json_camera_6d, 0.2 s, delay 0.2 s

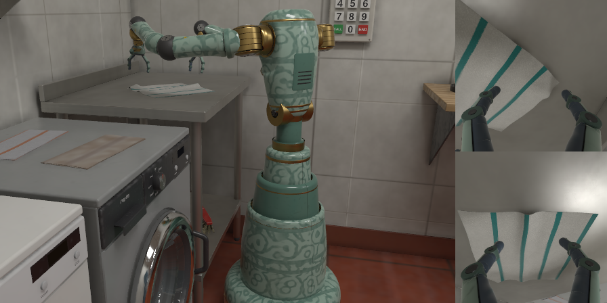R -134 -345 1878, -15 97 17, 69 23 -69, 64, tips 0 -37 96, 0 37 97. L -357 -332 1781, -7 90 42, -95 -19 25, 71, tips 0 41 96, 0 -41 97. Camera 1226, 1 -95 -31
{"right": {"position": [-0.134, -0.345, 1.878], "rotation": [0.708, -0.010, 0.706, 0.690, 0.225, -0.688], "gripper": 0.064, "thumb": [0.000, -0.037, 0.096], "index": [0.000, 0.037, 0.097]}, "left": {"position": [-0.357, -0.332, 1.781], "rotation": [-0.310, 0.382, -0.871, -0.948, -0.191, 0.254], "gripper": 0.071, "thumb": [0.000, 0.041, 0.096], "index": [0.000, -0.041, 0.097]}}

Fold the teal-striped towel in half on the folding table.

{"right": {"position": [-0.146, -0.332, 1.879], "rotation": [0.749, 0.101, 0.655, 0.619, 0.246, -0.746], "gripper": 0.052, "thumb": [0.000, -0.031, 0.096], "index": [0.000, 0.031, 0.097]}, "left": {"position": [-0.347, -0.319, 1.776], "rotation": [-0.498, 0.318, -0.807, -0.866, -0.227, 0.445], "gripper": 0.056, "thumb": [0.000, 0.035, 0.096], "index": [0.000, -0.035, 0.097]}}
